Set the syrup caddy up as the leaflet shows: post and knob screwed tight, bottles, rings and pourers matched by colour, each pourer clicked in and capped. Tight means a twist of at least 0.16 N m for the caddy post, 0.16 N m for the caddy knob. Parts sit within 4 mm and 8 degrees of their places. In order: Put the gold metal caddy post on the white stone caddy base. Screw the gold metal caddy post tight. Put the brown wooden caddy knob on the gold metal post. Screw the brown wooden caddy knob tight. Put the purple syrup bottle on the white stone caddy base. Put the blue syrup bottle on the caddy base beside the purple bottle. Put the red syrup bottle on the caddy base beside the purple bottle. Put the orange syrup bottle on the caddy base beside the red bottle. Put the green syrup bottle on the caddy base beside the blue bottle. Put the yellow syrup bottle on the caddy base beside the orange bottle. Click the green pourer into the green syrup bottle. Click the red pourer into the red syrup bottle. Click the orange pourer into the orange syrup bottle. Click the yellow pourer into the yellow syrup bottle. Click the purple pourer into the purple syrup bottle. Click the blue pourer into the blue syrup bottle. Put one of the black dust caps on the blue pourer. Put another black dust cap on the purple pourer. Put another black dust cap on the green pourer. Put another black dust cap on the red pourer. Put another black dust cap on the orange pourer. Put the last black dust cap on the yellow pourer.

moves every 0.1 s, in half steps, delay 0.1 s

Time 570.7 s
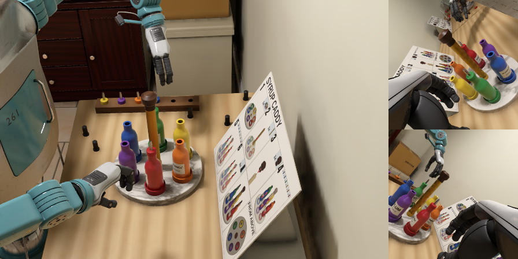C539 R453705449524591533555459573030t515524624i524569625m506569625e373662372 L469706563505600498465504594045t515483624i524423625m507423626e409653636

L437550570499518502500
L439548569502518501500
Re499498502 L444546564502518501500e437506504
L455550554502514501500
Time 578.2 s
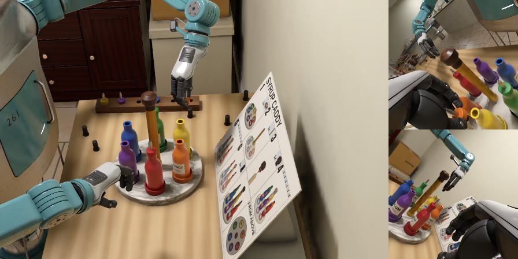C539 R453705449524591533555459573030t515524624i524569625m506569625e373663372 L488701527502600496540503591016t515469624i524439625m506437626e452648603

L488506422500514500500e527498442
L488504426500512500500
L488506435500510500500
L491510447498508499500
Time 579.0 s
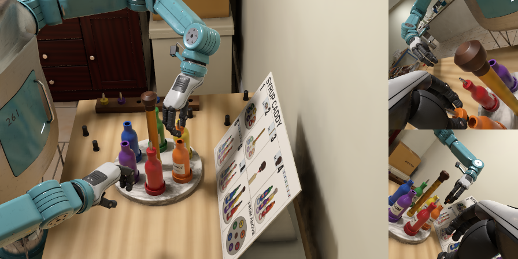C539 R453705449524591533555459573030t515524624i524569625m506569625e373662373 L484706505502600496552503585016t515469624i524439625m506437626e460650583

hold
hold
hold
L502500501
L502502501
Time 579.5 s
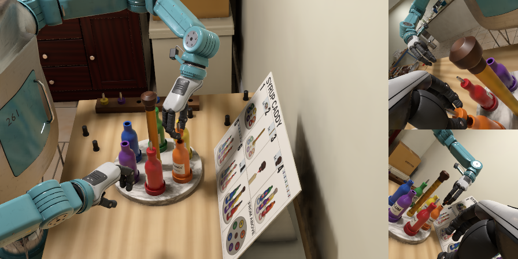C539 R453705449524591533555459573030t515524624i524569625m506569625e373662373 L484707505502600495552503585016t515469624i524439625m506437626e460651584

L502504501497500501500
L502504501496500498500e499498506
Re500496500 L501504503496500498500
L499504502496500498500
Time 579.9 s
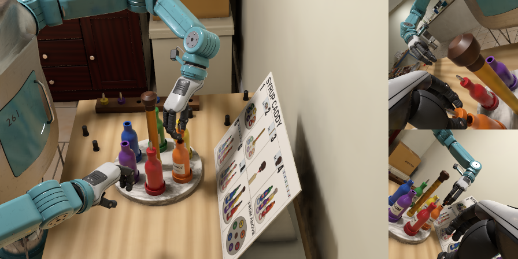C539 R453706449524591533556459573030t515524624i524569625m506569625e373663372 L484708505502600494552504585016t515469624i524439625m506437626e460652584

L500504500496500498500
L499508502
L500508500498500499500
L500508500
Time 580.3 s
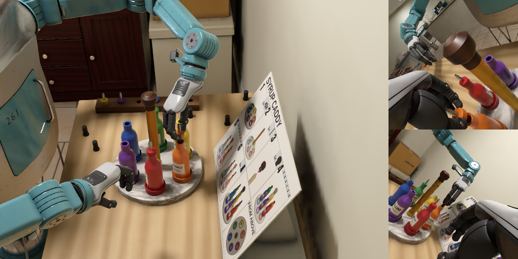C539 R453706449524591533556459573030t515524624i524569625m506569625e373662373 L484709505503600492552505585016t515469624i524439625m506437626e460652585

L500506500
L500508500
L500508500
L500508500
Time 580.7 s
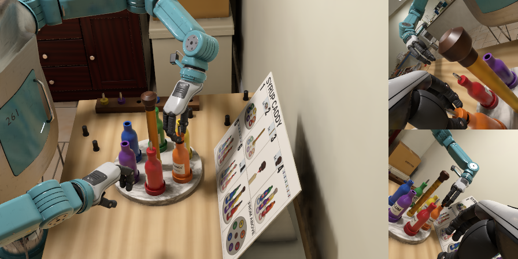C539 R453705449524591533555459573030t515524624i524569625m506569625e373662373 L484711505503600491552506585016t515469624i524439625m506437626e460653585

L500508500
L500508500
L500508500
L500508500
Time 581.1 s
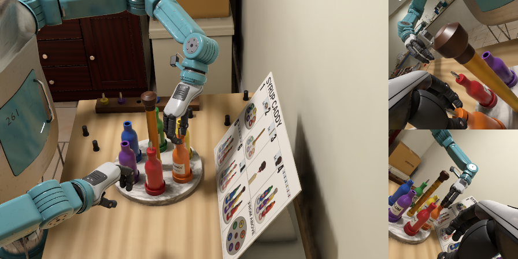C539 R453705449524591533555459573030t515524624i524569625m506569625e373662373 L484713505503600491552506585016t515469624i524439625m506437626e460654585

L500508500
L500508500
L500510500
L500512500
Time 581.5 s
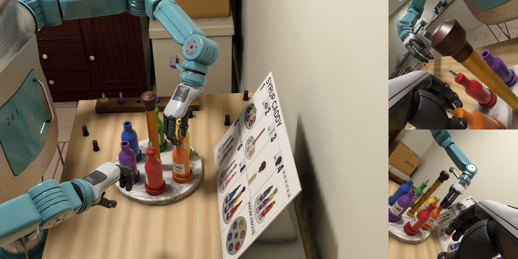C539 R453705449524591533555459573030t515524624i524569625m506569625e373662373 L484714505504600491552506585016t515469624i524439625m506437626e460654585

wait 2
L500508500
L500504500
L500502500
L502498501
L500496500
L500494500
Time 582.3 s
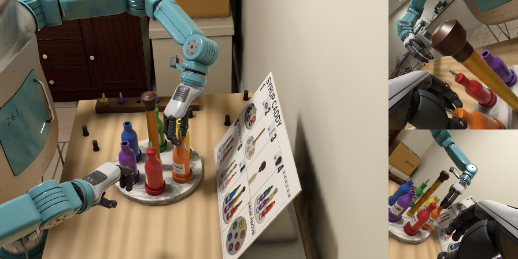C539 R453705449524591533555459573030t515524624i524569625m506569625e373662373 L485714505503600491552506585016t515469624i524439625m506437626e460654585

L500494500
hold
hold
L500502500
L500504500t501487496i499506498m500507497
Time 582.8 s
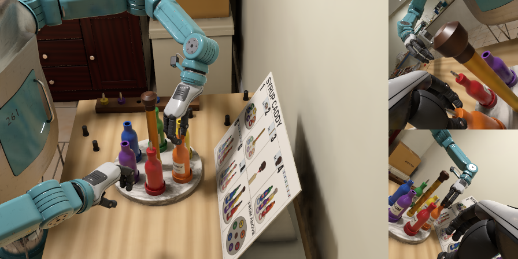C539 R453705449524591533555459573030t515524624i524569625m506569625e373662373 L485713505503600491552506585016t515469624i524439625m506437626e460654585

Lt500495499i499502499m500503499
Lt500501500i500499500m500499500
Lt500501500i500499500m500499500
Lt500502500i500498500m500498500
Lt500502500i500498500m500498500
Lt500505500i500494500m500494500
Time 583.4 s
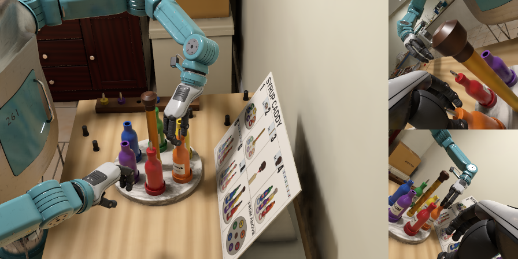C539 R453705449524591533555459573030t515524624i524569625m506569625e373662373 L485713505503600491552506585021t515471624i524436625m506435626e460654585

Lt500510500i500489500m500490500
Lt500510500i500489500m500490499
hold
hold
